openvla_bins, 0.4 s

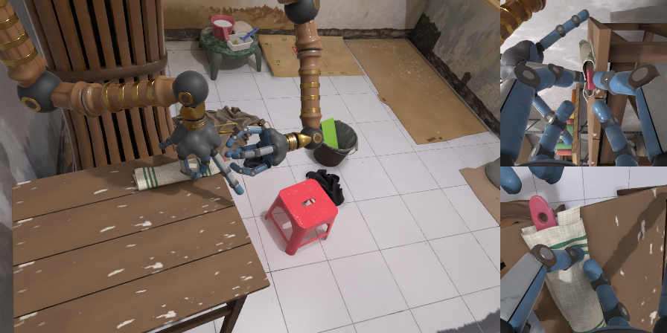R -146 13 997, -4 68 73, -57 58 -57, 5, tips 0 -12 179, 143 0 160, 0 13 178, -146 0 157. L -51 -36 1056, -91 22 -35, -38 -10 92, 44, tips 0 31 179, 32 0 179, 0 -33 178, -32 0 179. Camera 1540, 15 -62 -77

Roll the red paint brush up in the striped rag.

128 128 129 128 128 128 9 128 128 128 128 128 128 128 128 128 128 128 128 127 129 127 128 128 128 13 128 118 128 116 127 128 128 140 128 140 128 128
